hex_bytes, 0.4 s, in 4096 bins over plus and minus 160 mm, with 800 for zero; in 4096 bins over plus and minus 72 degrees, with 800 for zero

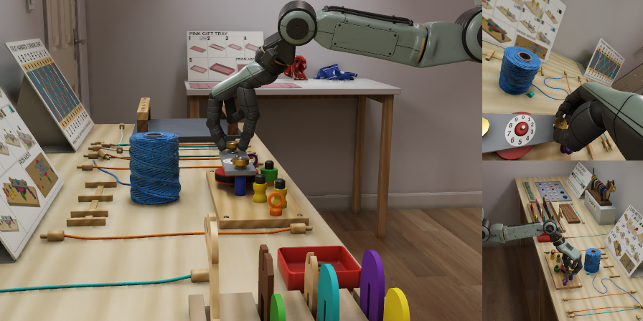R -14 232 1243, 1 100 0, -89 1 46, 19, tips 18 36 148, 30 75 150, 7 73 149, -14 51 67. Camera 318, 0 21 98, 100 -1 0

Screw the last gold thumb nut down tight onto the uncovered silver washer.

8028028007FF80BB0CF74800800800800800800800800800800800800
